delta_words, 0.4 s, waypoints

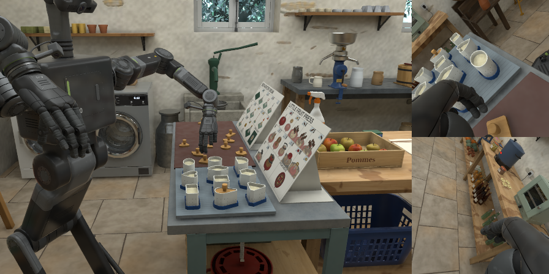R -279 224 629, 0 100 0, 89 0 -45, 96, tips 15 -12 123, 21 106 124, 4 106 125, -13 107 122, -28 104 102. L -4 513 1379, 0 100 0, 11 0 99, 32, tips 15 -23 124, 24 -70 125, 7 -70 125, -10 -40 66, -22 -39 60. Base. Camera 587, 0 32 95, 100 0 0

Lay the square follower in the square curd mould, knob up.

R right 0 L right 1 near 2t500500500i500501500m500501500r500500500l500500500 B500500500
